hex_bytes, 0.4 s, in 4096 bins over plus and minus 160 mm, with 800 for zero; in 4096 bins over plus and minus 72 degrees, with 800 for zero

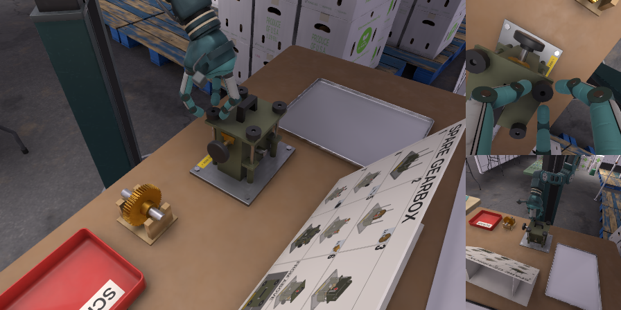R -38 395 538, 0 100 1, -79 0 62, 38, tips 0 -27 153, 24 14 153, -23 14 153. Base. Camera 571, 1 70 71, 100 -1 0

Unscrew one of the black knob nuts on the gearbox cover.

80E7FC88A8017FD931BD0800800800800800800800800800800800800
